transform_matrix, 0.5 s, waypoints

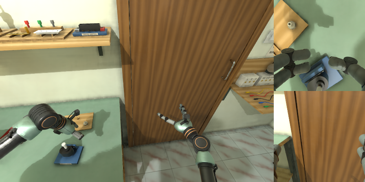R 652 -105 155, 86 50 -7, 50 -86 4, 126, tips 0 -75 146, 12 74 147, -12 74 147. L 451 369 139, 36 -4 -93, -50 -85 -15, 26, tips 0 22 129, 12 -21 131, -12 -21 131. Base. Camera 137 15 699, 77 12 -63, 16 -99 0
right matrix: 0.040 0.503 0.863 0.652 0.074 -0.863 0.499 -0.105 0.996 0.044 -0.072 0.155; gripper: 0.126; thumb: 0.000 -0.075 0.146; index: 0.012 0.074 0.147; middle: -0.012 0.074 0.147
left matrix: 0.787 -0.499 0.363 0.451 -0.520 -0.853 -0.044 0.369 0.331 -0.154 -0.931 0.139; gripper: 0.026; thumb: 0.000 0.022 0.129; index: 0.012 -0.021 0.131; middle: -0.012 -0.021 0.131
base: 0.000 0.000 0.000

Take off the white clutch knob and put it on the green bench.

right matrix: 0.041 0.503 0.863 0.652 0.074 -0.863 0.499 -0.105 0.996 0.043 -0.072 0.154
left matrix: 0.807 -0.591 0.024 0.388 -0.591 -0.806 0.032 0.412 0.000 -0.041 -0.999 0.155; index: 0.012 -0.022 0.131; middle: -0.012 -0.022 0.131
